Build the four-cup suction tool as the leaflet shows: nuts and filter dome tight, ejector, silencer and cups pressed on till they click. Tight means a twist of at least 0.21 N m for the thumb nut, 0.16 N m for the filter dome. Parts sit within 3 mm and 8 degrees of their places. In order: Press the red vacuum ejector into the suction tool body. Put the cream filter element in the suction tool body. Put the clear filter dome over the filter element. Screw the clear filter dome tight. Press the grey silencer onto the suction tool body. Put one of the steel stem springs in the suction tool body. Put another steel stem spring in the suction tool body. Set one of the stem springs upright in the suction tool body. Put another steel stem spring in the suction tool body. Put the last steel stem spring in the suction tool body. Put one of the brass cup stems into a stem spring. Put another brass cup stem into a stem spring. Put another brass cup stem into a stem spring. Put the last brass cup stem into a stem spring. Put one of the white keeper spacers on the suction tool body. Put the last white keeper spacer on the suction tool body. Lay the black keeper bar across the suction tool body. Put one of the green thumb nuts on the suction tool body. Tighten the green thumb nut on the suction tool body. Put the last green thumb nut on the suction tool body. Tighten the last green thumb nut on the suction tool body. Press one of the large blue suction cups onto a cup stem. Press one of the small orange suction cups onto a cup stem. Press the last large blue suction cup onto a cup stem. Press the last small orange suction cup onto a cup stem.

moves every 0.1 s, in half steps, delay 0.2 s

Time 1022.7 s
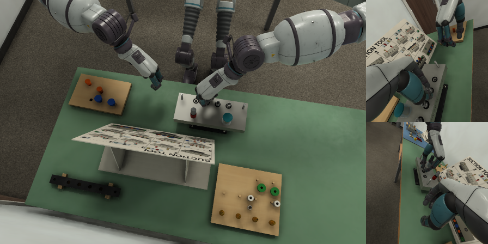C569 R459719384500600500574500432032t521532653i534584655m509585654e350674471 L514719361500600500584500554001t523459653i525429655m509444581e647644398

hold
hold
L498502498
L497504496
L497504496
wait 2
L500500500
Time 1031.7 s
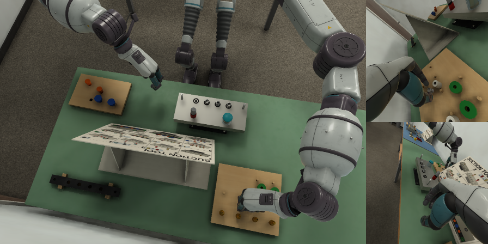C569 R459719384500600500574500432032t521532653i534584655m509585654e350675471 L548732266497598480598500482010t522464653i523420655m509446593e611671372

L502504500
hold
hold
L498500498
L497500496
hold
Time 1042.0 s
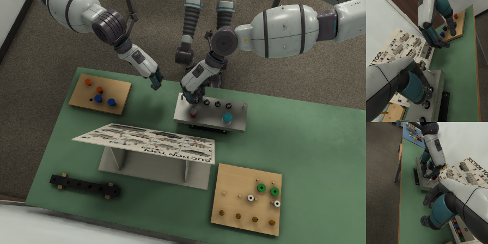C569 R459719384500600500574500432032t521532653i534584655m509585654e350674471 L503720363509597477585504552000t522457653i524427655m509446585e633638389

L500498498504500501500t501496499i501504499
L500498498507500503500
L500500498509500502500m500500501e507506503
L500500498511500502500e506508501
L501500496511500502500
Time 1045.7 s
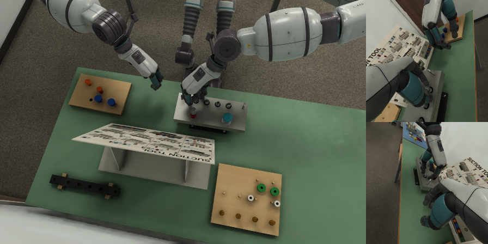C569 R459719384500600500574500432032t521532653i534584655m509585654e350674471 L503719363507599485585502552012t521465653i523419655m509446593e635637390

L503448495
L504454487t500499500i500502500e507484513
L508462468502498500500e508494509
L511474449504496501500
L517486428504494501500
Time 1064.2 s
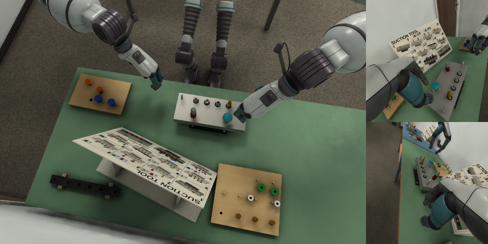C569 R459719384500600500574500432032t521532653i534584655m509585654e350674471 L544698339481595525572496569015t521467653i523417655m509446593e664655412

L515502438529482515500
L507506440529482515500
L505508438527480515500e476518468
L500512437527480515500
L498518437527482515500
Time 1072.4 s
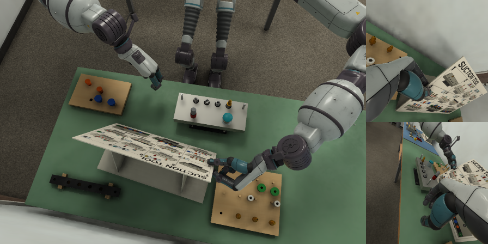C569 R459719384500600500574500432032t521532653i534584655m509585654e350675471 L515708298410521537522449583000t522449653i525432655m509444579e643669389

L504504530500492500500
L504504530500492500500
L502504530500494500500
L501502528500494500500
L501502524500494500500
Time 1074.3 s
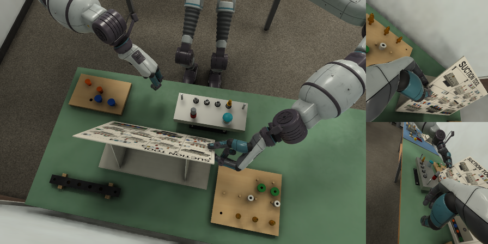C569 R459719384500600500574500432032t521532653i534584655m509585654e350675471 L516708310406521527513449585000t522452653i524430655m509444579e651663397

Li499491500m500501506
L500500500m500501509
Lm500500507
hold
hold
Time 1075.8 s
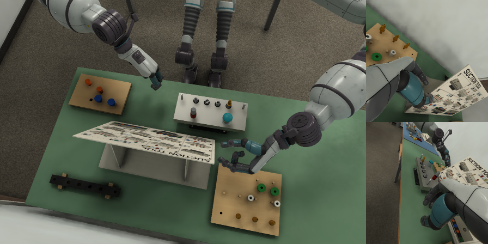C569 R459719384500600500574500432032t521532653i534584655m509585654e350675471 L527708306407523528513451586015t522467653i523417655m509446592e655665401

L522492467480518479500
L522490463478520478500
L521486461476520478500
L521488461476520478500
L524488463478520478500
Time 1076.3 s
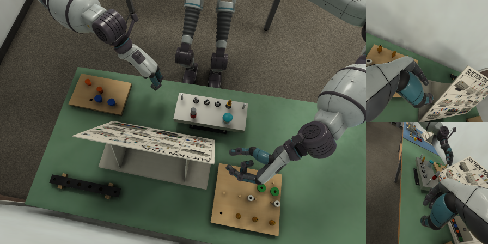C569 R459719384500600500574500432032t521532653i534584655m509585654e350675471 L533706298417544536520464591015t522467653i523417655m509446592e650663396

L522488463478520478500
L518488464478518478500
L513492463478518478500
L511494461478520478500t500498500
L505496462476520478500t500499500
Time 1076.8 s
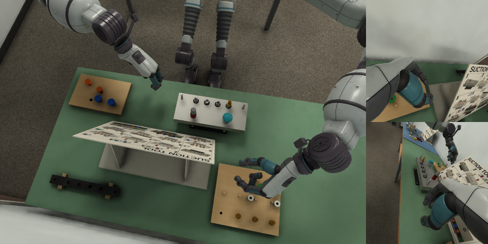C569 R459719384500600500574500432032t521532653i534584655m509585654e350675471 L539705289434565538530477593015t522467653i523417655m509446592e643659391

L504498465476520478500t500494499i500504499m499500499
L500500467478520478500t500499500i500500501m499500501
L498502466478518478500i500500501
L494504467478518478500t500495499i501505499m500500499
L494506467475520476500t499500500i500502499m501500500
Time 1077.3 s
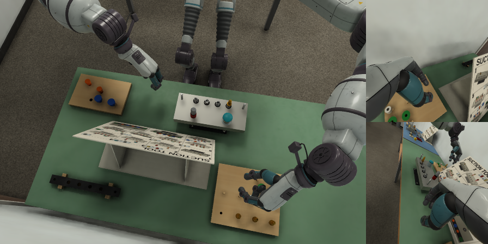C569 R459719384500600500574500432032t521532653i534584655m509585654e350675471 L541705280454582533543488590012t522464653i523418655m508446593e634656384

L494506467475520476500
L493506465476520478500t500503501m500500501
L493506465478518478500i500500501
L491506465478518478500
L489506465478520478500
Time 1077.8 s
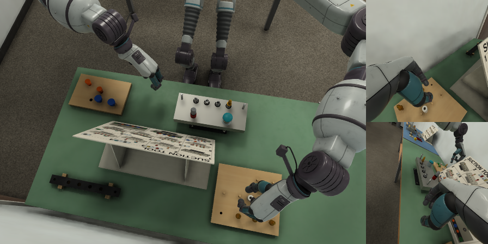C569 R459719384500600500574500432032t521532653i534584655m509585654e350675471 L540707270478596519558497582011t521464653i523420655m509446593e624654379

L492510467476520478500
L491512471476518478500
L493514475478516480500
L494518479485512486500
L496526480490508492500
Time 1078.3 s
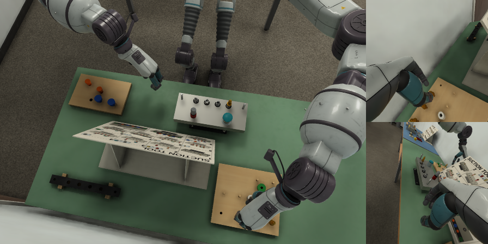C569 R459719384500600500574500432032t521532653i534584655m509585654e350675471 L539710262496600504569500572011t522464653i523420655m509446593e616652375

L495538485
L496546489
L498544490
L499534494
L500520498
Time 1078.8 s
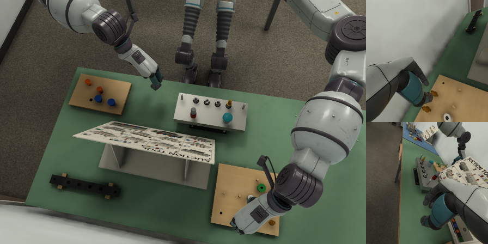C569 R459719384500600500574500432032t521532653i534584655m509585654e350675471 L538719258500600500571500570011t522464653i523420655m509446593e612657373

L500508500
hold
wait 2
L500512500
L498524500
L498530500
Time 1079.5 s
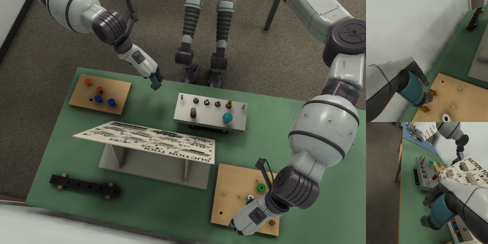C569 R459719384500600500574500432032t521532653i534584655m509585654e350675471 L538722258500600500571500570011t522464653i523420655m509446593e612658373

L498526500
L498522502
L498516502
hold
hold
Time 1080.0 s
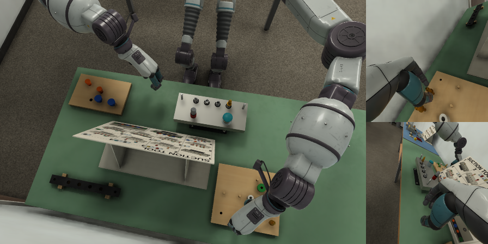C569 R459719384500600500574500432032t521532653i534584655m509585654e350675471 L537728258500600500571500570011t522464653i523420655m509446593e612661373

hold
Lt500495500i500504500
Lt500494500i501506500
Lt500494500
Lt500495500i501506500
Lt499495500i500506500
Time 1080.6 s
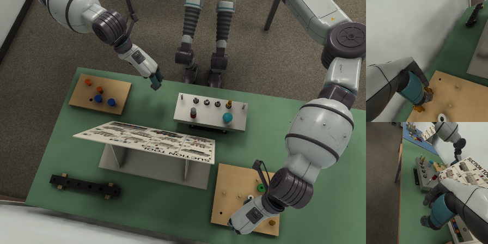C569 R459719384500600500574500432032t521532653i534584655m509585654e350675471 L537728258500600500571500570004t522460654i524425655m508446593e612661373

Lt499495500i500506500
Lt500497499i500503499
Lt501494497i501506497m500500498
Lt502490496i502509496m500501496
hold
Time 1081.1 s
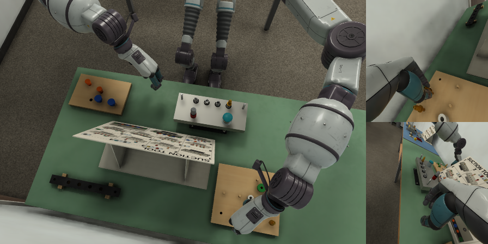C569 R459719384500600500574500432032t521532653i534584655m509585654e350675471 L537728258500600500571500570000t521457654i524428656m508446593e612661373

Lm500500496
Li501509497m500500496
Lm500500496
Lm500500496
hold
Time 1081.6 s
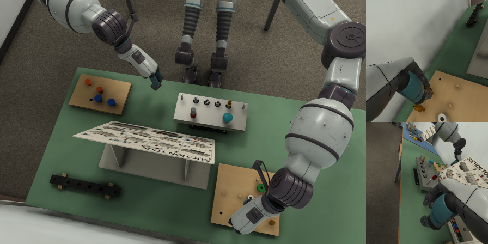C569 R459719384500600500574500432032t521532653i534584655m509585654e350675471 L537728258500600500571500570000t521456653i524429655m509446587e612661373

Lm500500496
L500494500
L500490500m500500497
L500486500m500499498
L500486500
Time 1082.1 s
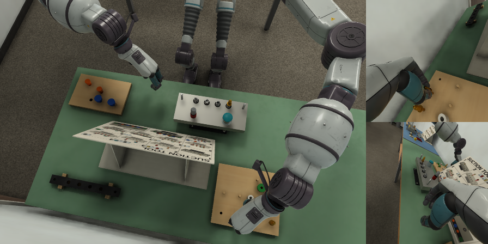C569 R459719384500600500574500432032t521532653i534584655m509585654e350675471 L537728258500600500571500570000t521456653i524429655m509446581e612660373

L500486500m500498498
L500488500
L500484500
L500476500
L500456502e502490502
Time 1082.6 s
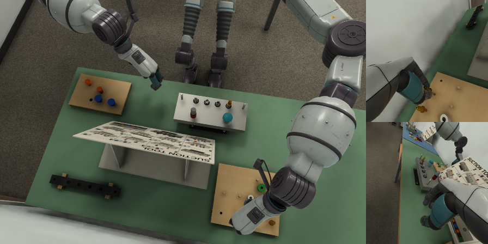C569 R459719384500600500574500432032t521532653i534584655m509585654e350675471 L537724258500600500571500570000t521456653i524429655m509444579e612659373

L503438506e505478503
L505422517
L506420533500502500500
L511436557502504500500
L517458578502506500500
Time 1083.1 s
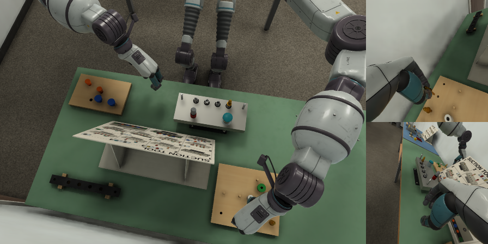C569 R459719384500600500574500432032t521532653i534584655m509585654e350675471 L538711260500600500571500570000t521456653i524429655m509444578e615652375

L521478592502506500500
L522482596500506500500
L522484596502508500500
L522484596502508502500e575496553
L522484596502508502500e571500552
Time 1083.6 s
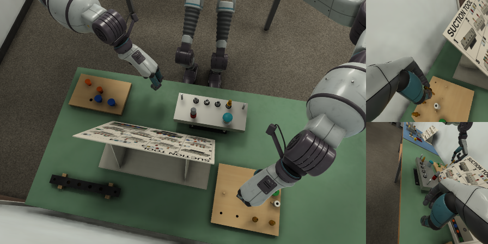C569 R459719384500600500574500432032t521532653i534584655m509585654e350675471 L542702281500600499575500567000t521456653i524429655m509444578e634645387

L522486598502506502500e567502553
L518484596502506500500e561500552
L510488596504506499500
L495486594502506500500
L481490595502506500500
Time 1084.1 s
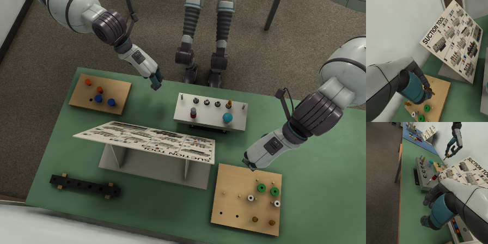C569 R459719384500600500574500432032t521532653i534584655m509585654e350674471 L547698305500600499578501562000t521456653i524429655m509444578e651645401

L469492593
L460494589504504501500
L458498589e511496514
L457498587502504500500e510498512
L458500589
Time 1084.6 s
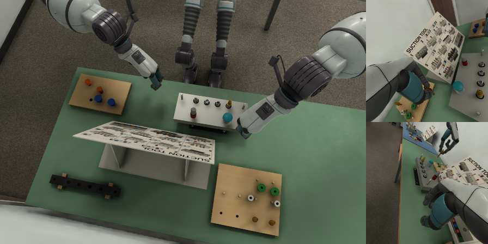C569 R459719384500600500574500432032t521532653i534584655m509585654e350674471 L541696328500600499581500559000t521456653i524429655m509444578e657643407

L458498589
L460498589502504502500
L461500585
L467508563
L472520544e492502491
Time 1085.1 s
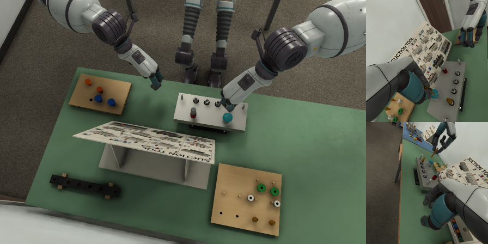C569 R459719384500600500574500432032t521532653i534584655m509585654e350674471 L531695350500600500582500557000t521456653i524429655m509444578e658640410

L475530521
L479534510
L486528503500502500500
L492522501
L498516500
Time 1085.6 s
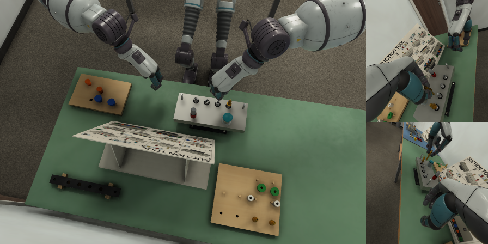C569 R459719384500600500574500432032t521532653i534584655m509585654e350675471 L524701358500600500582500557000t521456653i524429655m509444578e655640407

L498514500
L500508500
hold
hold
L500500500
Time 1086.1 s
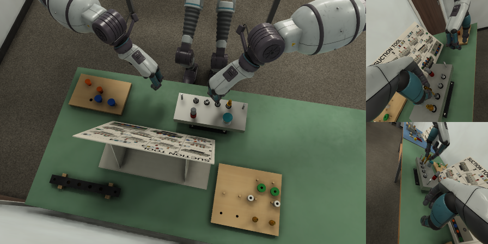C569 R459719384500600500574500432032t521532653i534584655m509585654e350675471 L524705358500600500583500556000t521456653i524429655m509444578e655641406

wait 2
L502502502498500500500
hold
L502502502498500502500
L500502502498500502500
L501504504498500502500
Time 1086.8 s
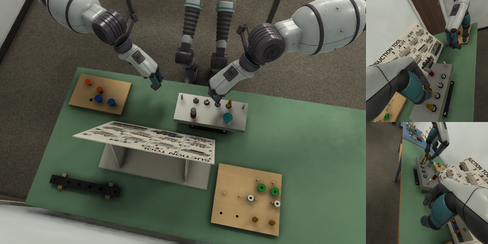C569 R459719384500600500574500432032t521532653i534584655m509585654e350675471 L524705358499600499583501556000t521456653i524429655m509444578e656641407

L501504504498500502500
L500502502496500503500
L500502502
L500502502498500502500
Lt503491498
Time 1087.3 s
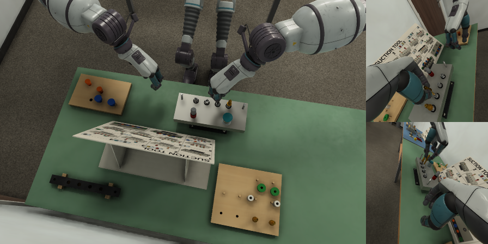C569 R459719384500600500574500432032t521532653i534584655m509585654e350675471 L524706359497600497583504556000t521456653i524429655m509444578e657643408

L502504500498500500500
L500504500498500500500
L500504500
L500504500
L500506500
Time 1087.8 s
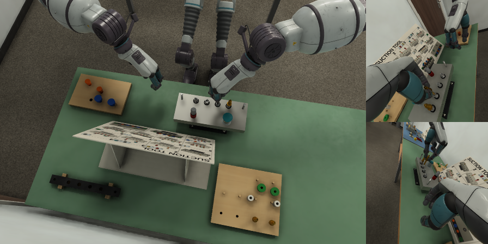C569 R459719384500600500574500432032t521532653i534584655m509585654e350675471 L524707359496600496583505556000t522456653i524429655m509444578e658643408

L500508502
L500508502
L500508500
L498508500
L498510500
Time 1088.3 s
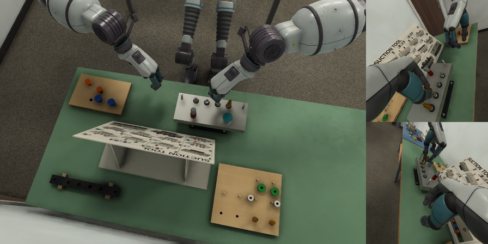C569 R459719384500600500574500432032t521532653i534584655m509585654e350675471 L524709359496600496583505556000t523456653i524429655m509444578e658644408

L500510500
L500510500
L500508500
L500506500
hold
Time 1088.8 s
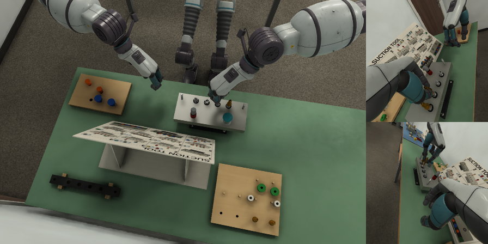C569 R459719384500600500574500432032t521532653i534584655m509585654e350675471 L524711359496600496583505556000t523456653i524429655m509444578e657644408

hold
Lt500491497
hold
hold
hold
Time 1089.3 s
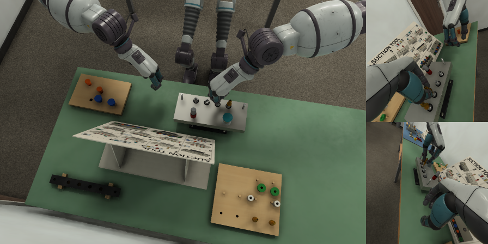C569 R459719384500600500574500432032t521532653i534584655m509585654e350675471 L524711359496600496583505556000t522456653i524429655m509444578e657645408

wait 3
L500500498502500498500
Le497504494
hold
L500502500
hold
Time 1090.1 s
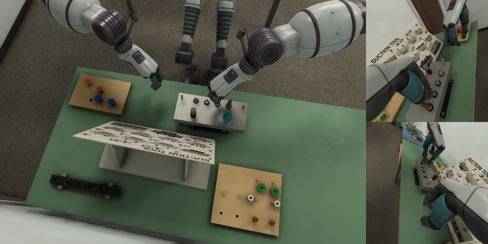C569 R459719384500600500574500432032t521532653i534584655m509585654e350674471 L524711359498600497583504556000t522456653i524429655m509444578e657645407

hold
hold
L500500500500500498500
hold
L500500500502500498500
hold
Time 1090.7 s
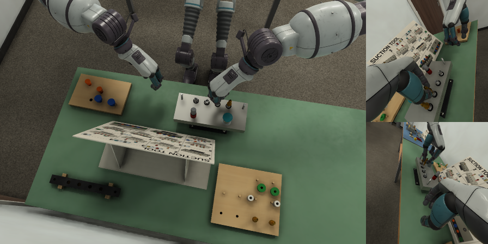C569 R459719384500600500574500432032t521532653i534584655m509585654e350674471 L524712359498600496583503556000t522456653i524429655m509444578e657645407

hold
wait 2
L498502500
hold
L498504500
hold
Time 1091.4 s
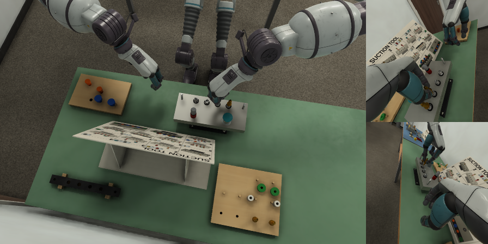C569 R459719384500600500574500432032t521532653i534584655m509585654e350674471 L524712359499600497583502556000t522456653i524429655m509444578e656644406

L500502502
L500502502
L502504500
L502506500
L500508500
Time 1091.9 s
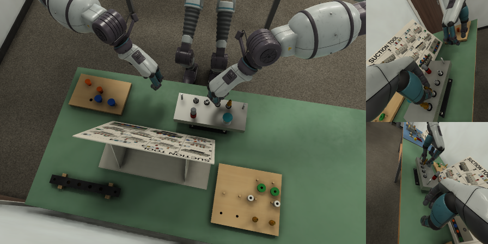C569 R459719384500600500574500432032t521532653i534584655m509585654e350674471 L524713359499600497583502556000t522456653i524429655m509444578e656645406

L500508500
L500508500
L500508500
L498508500
hold
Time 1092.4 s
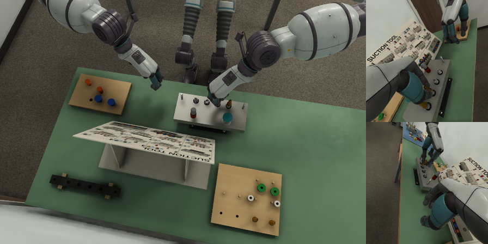C569 R459719384500600500574500432032t521532653i534584655m509585654e350674471 L524715359499600497583502556000t522456653i524429655m509444578e656645406

hold
L500500500
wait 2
Lt501495499i501505499
Lt500499500i500501500
Lt500501500i500499500
hold
Lt500501500i500499500
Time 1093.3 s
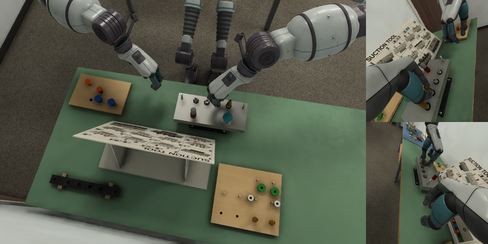C569 R459719384500600500574500432032t521532653i534584655m509585654e350674471 L524715359499600497583503556001t521457653i524428655m509444578e656645406

Lt500501500i500499500
Lt500505500i499495500m500500501
Lt500506500i499493500m500499504
Lm500502508
Lt500502500m500502510
Lm500501506
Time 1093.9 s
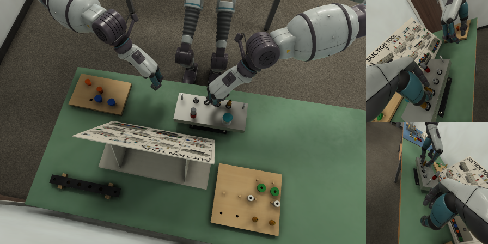C569 R459719384500600500574500432032t521532653i534584655m509585654e350674471 L524715359499600497583503556009t521462653i523422655m509443581e656645406

Lm500499504
Lm500500503
Lm500501504
Lm500500502
Lm500500502
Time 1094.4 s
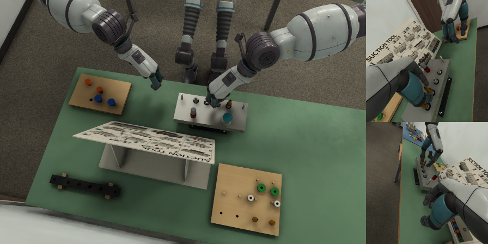C569 R459719384500600500574500432032t521532653i534584655m509585654e350674471 L524715359499600497583502556011t521464653i523420655m509445590e656645406

hold
L500498500
L500486500
L500472500
L500460500
L502456498
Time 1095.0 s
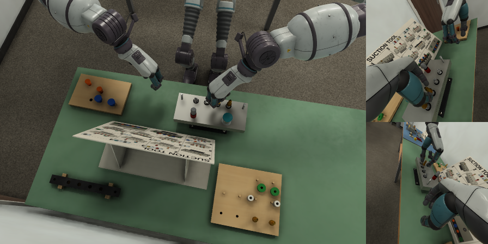C569 R459719384500600500574500432032t521532653i534584655m509585654e350674471 L524713359499600497583503556010t521464653i523420655m509446593e656644406

L506458487
L513462473500498500500e503496506
L528476452502496500500e507506507
L539490436502496500500e509512506
L544498422502496500500e507512503
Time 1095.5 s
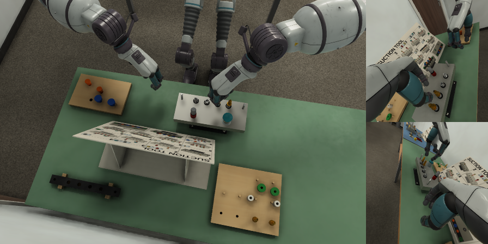C569 R459719384500600500574500432032t521532653i534584655m509585654e350674471 L526703354499600497582503557010t521464653i523420655m509446593e657642408

L543496417500496500500e504510499
L543498417500494500500e499508496
L545502416500494500500e499512494
L545502416500494498500
L545500414500494498500
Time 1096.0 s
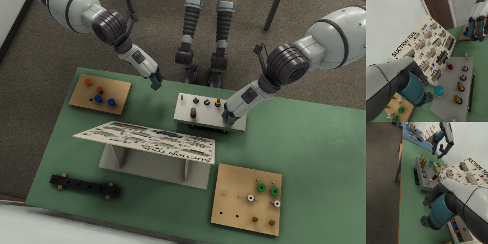C569 R459719384500600500574500432032t521532653i534584655m509585654e350674471 L537703334499600499580502560010t521464653i523420655m509446593e658645408

L541500415
L537504416500496500500
L527506414500494500500
L518508409e467506465
L511510406498496498500e462508460
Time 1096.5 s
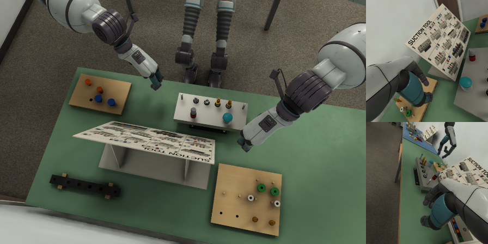C569 R459719384500600500574500432032t521532653i534584655m509585654e350674471 L547703313499600500577501564010t521464653i523420655m509446593e654646403

L507512407498496498500e457510457
L505506407498496500500
L507510407500494500500
L507510405
L505510406498496498500
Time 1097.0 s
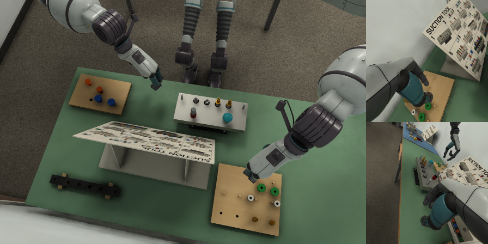C569 R459719384500600500574500432032t521532653i534584655m509585654e350674471 L550706289499600500575500566010t521464653i523420655m509446593e642648392

L505512406498496498500
L503510406498494498500
L501512410
L501514418498496500500
L503522438
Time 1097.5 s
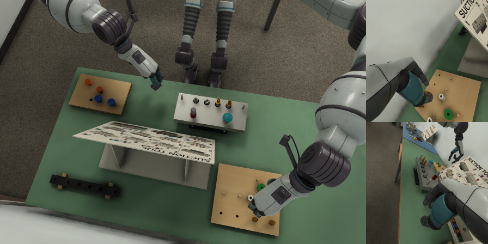C569 R459719384500600500574500432032t521532653i534584655m509585654e350674471 L551708266500600501572500569010t521464653i523420655m509446593e626651380

L502532459
L502540479498498498500
L500542488
L501542494
L499536496
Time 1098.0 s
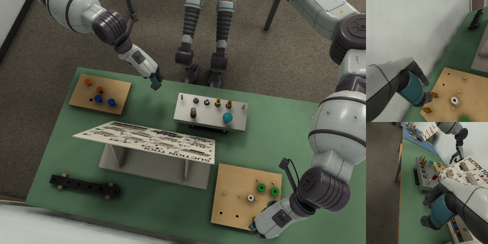C569 R459719384500600500574500432032t521532653i534584655m509585654e350674471 L551716256500600500571500570010t521464653i523420655m509446593e617657375

L500520498
hold
L500500500
hold
hold
